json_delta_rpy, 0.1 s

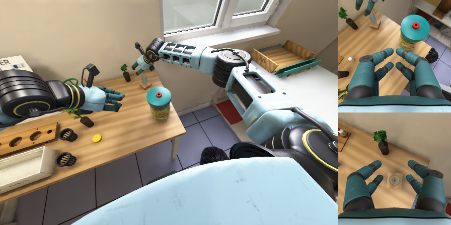R 726 -89 135, 61 31 -73, 45 -89 0, 53, tips 19 -35 131, 19 35 131, -19 35 131, -19 -35 131. L 439 49 234, 40 -54 -74, -80 -60 1, 4, tips 19 10 132, 19 -10 131, -19 -10 131, -19 10 131. Base. Camera 119 -26 559, 50 -20 -84, -37 -93 0

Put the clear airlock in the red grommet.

{"right": {"position": {"x": -2.3, "y": -1.3, "z": -8.9}}}
